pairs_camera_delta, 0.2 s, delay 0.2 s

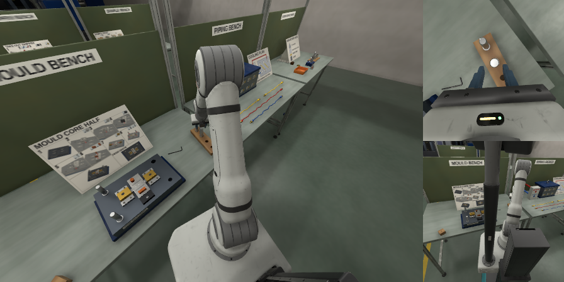R -66 -91 887, -9 35 93, 98 -14 14, 41. Base. Head -29 47. Camera 714, 0 -68 -73

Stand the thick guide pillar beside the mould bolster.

position x=+1 y=+3 z=+9 rotation rx=+0.1 ry=+0.0 rz=-0.1 | base forward=+0 left=+0 turn_left=+0.0 | head pan=+0.1 tilt=+0.1
